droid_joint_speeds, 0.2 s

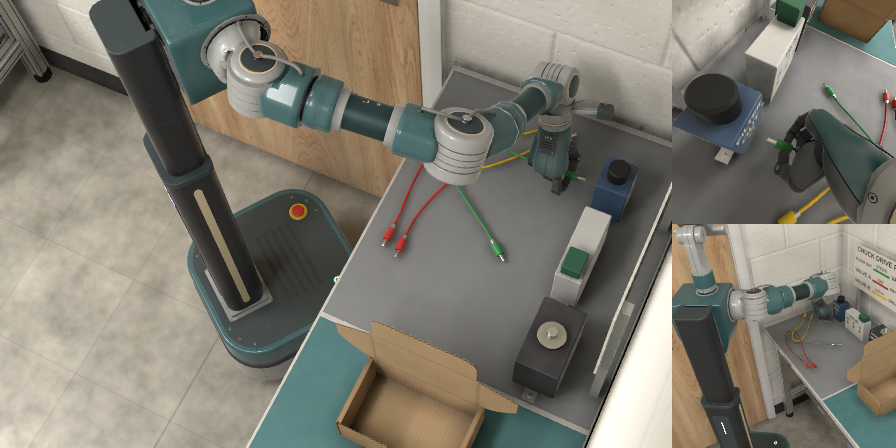R joints 79 50 -110 74 -107 82 5, 552 -403 37, 38 -10 -92, -80 -53 -27, 0, tips 18 38 105, 18 61 106, 6 45 62, -10 43 56, -22 42 50. Torso joints 748. Base. Camera -145 -1154 1845, 13 44 -89, 88 -46 -10

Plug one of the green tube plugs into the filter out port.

[-0.01, -0.02, 0.00, -0.20, -0.03, -0.07, -0.17, 1.00, 0.000, 0.000, 0.000, 0.000, 0.000, 0.000, 0.000, 0.000, 0.000, 0.000, 0.000, 0.000, 0.000, 0.000, 0.000, 0.000, 0.000, 0.000, 0.00]
